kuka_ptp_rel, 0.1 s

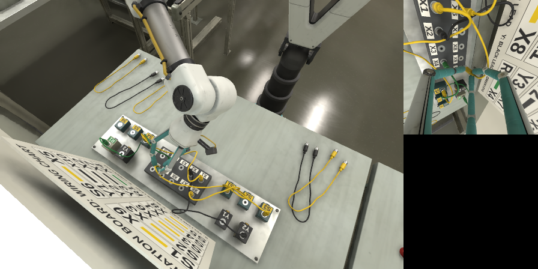R joints 109 37 -120 96 -117 75 -81, 666 -253 119, 49 -37 -79, 66 -44 61, 16, tips 0 -22 199, 8 6 200, -9 8 201. Torso joints 388. Base. Camera 772 -46 688, -40 -22 -89, -45 89 -2

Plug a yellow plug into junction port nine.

PTP_REL {A1 -0.37, A2 -0.12, A3 -0.04, A4 -0.32, A5 -0.16, A6 -0.32, A7 -0.16}
GRIP(0.9)
